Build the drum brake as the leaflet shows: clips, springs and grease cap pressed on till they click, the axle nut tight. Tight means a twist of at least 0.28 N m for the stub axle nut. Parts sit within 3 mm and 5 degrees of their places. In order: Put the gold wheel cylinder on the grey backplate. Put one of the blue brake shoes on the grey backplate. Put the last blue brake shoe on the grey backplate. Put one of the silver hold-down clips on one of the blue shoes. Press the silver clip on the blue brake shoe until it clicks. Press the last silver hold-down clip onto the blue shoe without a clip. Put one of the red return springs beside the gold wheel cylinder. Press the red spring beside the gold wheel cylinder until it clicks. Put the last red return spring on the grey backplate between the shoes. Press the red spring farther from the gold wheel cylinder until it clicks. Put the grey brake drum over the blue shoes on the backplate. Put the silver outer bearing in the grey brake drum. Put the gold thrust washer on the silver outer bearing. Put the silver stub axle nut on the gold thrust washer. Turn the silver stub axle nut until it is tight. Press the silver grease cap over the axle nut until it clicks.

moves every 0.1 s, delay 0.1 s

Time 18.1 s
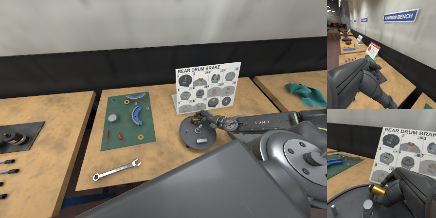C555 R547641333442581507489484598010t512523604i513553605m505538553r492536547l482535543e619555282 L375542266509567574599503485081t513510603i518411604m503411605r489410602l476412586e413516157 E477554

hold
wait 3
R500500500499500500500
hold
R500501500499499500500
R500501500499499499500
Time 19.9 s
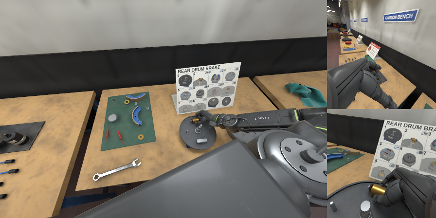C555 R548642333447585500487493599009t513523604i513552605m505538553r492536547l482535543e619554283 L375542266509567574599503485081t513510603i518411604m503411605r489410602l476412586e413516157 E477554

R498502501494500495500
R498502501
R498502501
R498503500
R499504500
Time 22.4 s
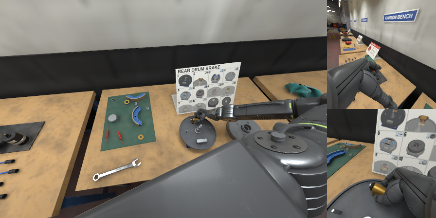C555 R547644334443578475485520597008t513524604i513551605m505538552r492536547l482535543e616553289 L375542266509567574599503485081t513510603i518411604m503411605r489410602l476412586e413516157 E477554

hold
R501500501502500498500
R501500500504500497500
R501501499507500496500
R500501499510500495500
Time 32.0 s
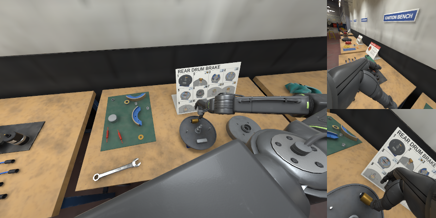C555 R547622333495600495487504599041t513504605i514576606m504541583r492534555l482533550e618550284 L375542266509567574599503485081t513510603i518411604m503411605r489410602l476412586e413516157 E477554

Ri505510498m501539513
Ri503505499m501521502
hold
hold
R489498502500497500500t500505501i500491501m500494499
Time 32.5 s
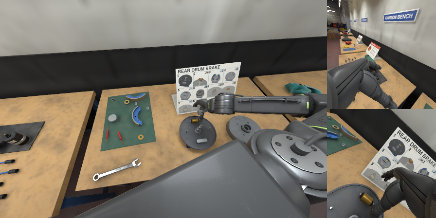C555 R547622333495600495487504599081t513489603i520589604m505589606r492534555l482533550e618550284 L375542266509567574599503485081t513510603i518411604m503411605r489410602l476412586e413516157 E477554

R476497504500494500500t500511501i500488501m500489499
R457495507501489500500t500514501i500488500m500489500
R443494510501485500500t500513500i500489500m500488500
R433494512501481500500t500512500i500488500m500488500
R428495513501476500500t500513500i500488500m500488500
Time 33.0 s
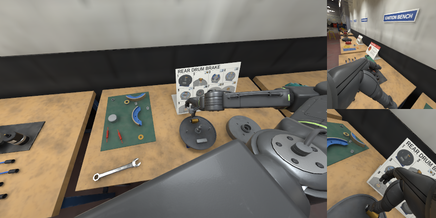C555 R533621336495600495474503597055t513505604i520572605m505574605r492534555l482533550e613553295 L375542266509567574599503485081t513510603i518411604m503411605r489410602l476412586e413516157 E477554

R427496512502471500500t500513500i500488500m500488500e453508553
R427497511502466501500t500511500i500493500m500488500
R428498511502464501500t500504500i500495500m500495500
R428499512502463501500t500503500i500497500m500496500
R428499512503462501500t500502499
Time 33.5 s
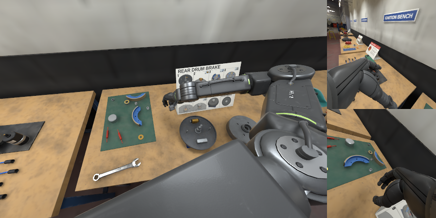C555 R504620341498600495436502577026t513520605i520558605m505558605r492534555l482533550e595556316 L375542266509567574599503485081t513510603i518411604m503411605r489410602l476412586e413516157 E477554

R428499512503462501500t501512497i499494498m500494498r500500499l500501499
R428498512503462501500t500502500i500498500m500499500r500500501l500500501e435491530
R430500512502463501500t501508498i500496499m500496499r500500499l500500499
R437503512503466501500t499495501i501502501m501502501r500500501l500500501
R445507510503471502500
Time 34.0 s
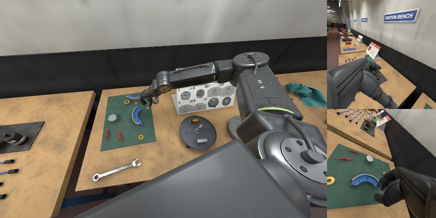C555 R475620346501600497406502534013t513528603i520553605m505553604r492534555l482533549e571555330 L375542266509567574599503485081t513510603i518411604m503411605r489410602l476412586e414516157 E477554

R456513508502479502500m500503501
R466517506501486501500t500498501
R473522506501491501500
R477525505501493501500
R478527505501494501500
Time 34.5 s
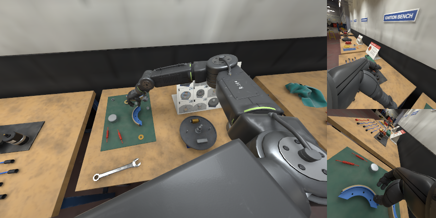C555 R458626349501600499400501509021t513522605i520556605m505556605r492534556l482533550e551558333 L375542266509567574599503485081t513510603i518411604m503411605r489410602l476412586e414516157 E477554

R479527504501494501500
R481526504501494500500
R484523503501495500500
R490515502
R496508501
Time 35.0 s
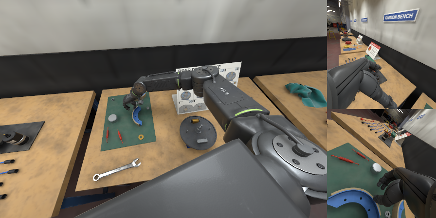C555 R450637351501600499400501500021t513522605i520556605m505556605r492534556l482533550e540567331 L375542266509567574599503485081t513510603i518411604m503411605r489410602l476412586e414516157 E477554

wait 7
R502499500
hold
hold
hold
R502507499
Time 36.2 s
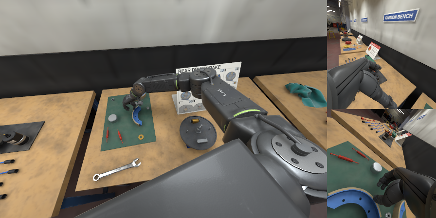C555 R449638351500600500400500500021t513522605i520556605m505556605r492534556l482533550e538569331 L375542266509567574599503485081t513510603i518411604m503411605r489410602l476412586e414516157 E477554

R502515498e497507497
R502523498501501501500e495511496
R502527498e494514495
R502525498
R501520498
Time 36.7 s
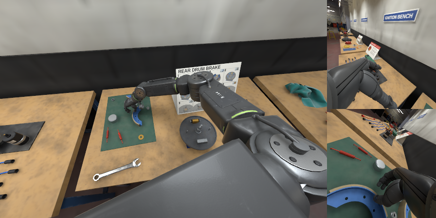C555 R449646351500600500400500500021t513522605i520556605m505556605r492534556l482533550e537572330 L375542266509567574599503485081t513510603i518411604m503411605r489410602l476412586e414516157 E477554

R501516499
R501513499
R502510499
hold
hold
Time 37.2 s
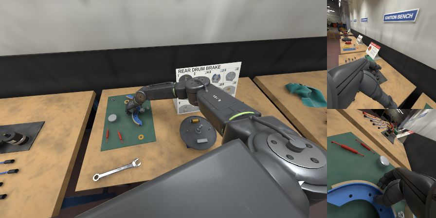C555 R449652351500600500400500500021t513522605i520556605m505556605r492534556l482533550e536577328 L375542266509567574599503485081t513510603i518411604m503411605r489410602l476412586e414516157 E477554

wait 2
Rt500503500i500497500m500497500
Rt500506500i500495500m500495500
Ri500494500m500495500
Rt500507500i500494500m500495500
Rt500507500m500495500
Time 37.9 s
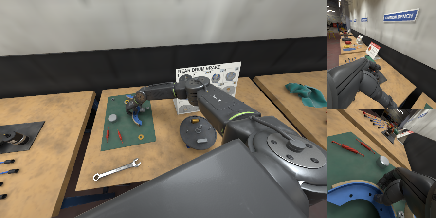C555 R449651351500600501400500501014t512525605i520551606m505552605r492534556l482533550e535577328 L375542266509567574599503485081t513510603i518411604m503411605r489410602l476412586e414516157 E477554

Rt500502499i499499499m500494499
Rt501511497i498494498m500496498r500500499l500500499
Rt501513496r500500498l500500498
Ri499493499m500496498
Rr500501498
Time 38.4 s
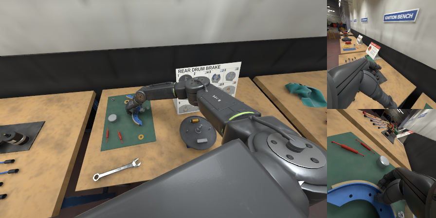C555 R449651351500600501400500500011t512526605i520549606m505549605r492534554l482533549e535577328 L375542266509567574599503485081t513510603i518411604m503411605r489410602l476412586e414516157 E477554

hold
Rt501508498i499495498m500497499l500500499
Rt501510497i499494497m500496498r500500499
Rt501511496i499493497m500495498
hold
Rt501513495i498492497m499494497r500500499l501501499
hold
Rt501515494i498491497m499493497
R501500500t502516494r500500499l500500499
Rt502517493i498490496
Rt502518492i498489495m500492496
Rt502519492r499501499l500500499
Rt502520491i498488495m499491495
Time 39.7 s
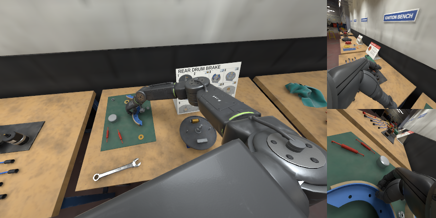C555 R449652351500600500400500500002t513532604i520546605m506546605r492534551l482534546e535577328 L375542266509567574599503485081t513510603i518411604m503411605r489410602l476412586e414516157 E477554

Rt502521490
Rt503523490r500500499
Rt503523489i497487494m499490495
Rt503524488
Rt503525487i497485493m499489494l500501499
hold
R501495499t504527486m501488494r500501499
R501487499t503528485i493485493m502488494
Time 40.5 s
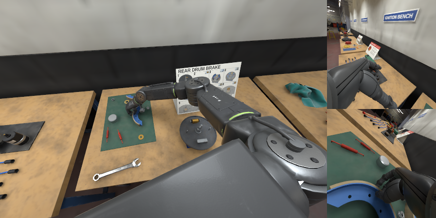C555 R449652351500600500400500501000t513532604i524545605m502545604r491535549l482535544e535577328 L375542266509567574599503485081t513510603i518411604m503411605r489410602l476412586e414516157 E477554

R502478499t503530483i492485492m500488493
R503472499
R508468497t504532482i498483492r500500499l500500499e513478509
R514463494t504533481m496487493e520473510
R523457490t504534480m496486492e532467510
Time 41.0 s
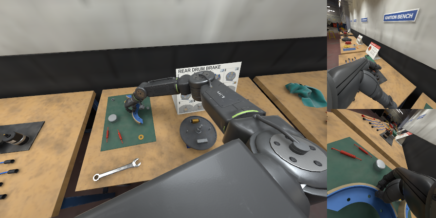C555 R450643350500600501400500501001t514532604i520545605m508546604r492536548l482535544e539572330 L375542266509567574599503485081t513510603i518411604m503411605r489410602l476412586e414516157 E477554

R534450486
R542445482
R549444480499501500500
R555451477
R562464474e566477487
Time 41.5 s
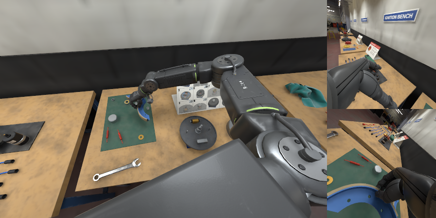C555 R465623344499600501400499501001t513532604i520545605m506546604r492536548l481535543e556558333 L375542266509567574599503485081t513510603i518411604m503411605r489410602l476412586e414516157 E477554

R568478472499501499500e567482481
R571489470499502499500
R573495469
R573498469499502500500
R571500469
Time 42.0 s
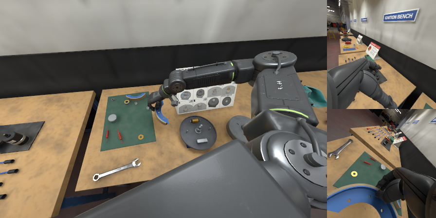C555 R492615333499600502400499504001t513532604i520545605m506546604r492536548l481535543e583551324 L375542266509567574599503485081t513510603i518411604m503411605r489410602l476412586e414516157 E477554

R568503470499502499500
R559506474
R548511479499501499500t505534479i496483491r500501499
R537516483
R530521487
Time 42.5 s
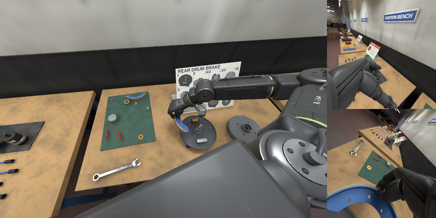C555 R516618324499600501400499506001t513532604i519545605m506546604r492536547l481535543e606552305 L375542266509567574599503485081t513510603i518411604m503411605r489410602l476412586e413516157 E477554

R526524489
R524526490
R521526491
R519524491
R515518493
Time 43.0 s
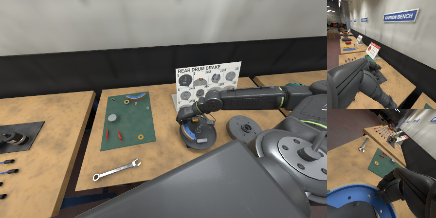C555 R526628319499600501400499506001t513533604i518546605m506546604r492537547l481535543e612553296 L375542266509567574599503485081t513510603i518411604m503411605r489410602l476412586e413516157 E477554

R509510496500501500500
hold
R501501499
hold
hold
hold
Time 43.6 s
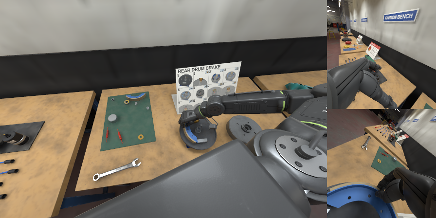C555 R529632318499600501400499507001t513533604i518546605m506546604r492537547l481535543e614554294 L375542266509567574599503485081t513510603i518411604m503411605r489410602l476412586e413516157 E477554

hold
hold
R499499499
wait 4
R500502500496499499500
R499505501492498498500
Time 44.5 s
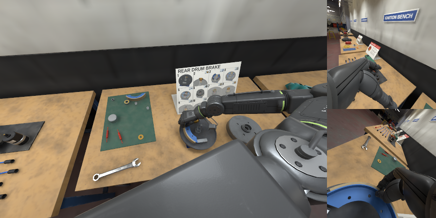C555 R529632318499600501400499507001t513533604i518546605m506546604r492537547l481535543e613554294 L375542266509567574599503485081t513510603i518411604m503411605r489410602l476412586e413516157 E477554

R498506502489498497500
R498506502489498497500
R499504502492499498500
Rt504533480i498482491
R500500500498500499500
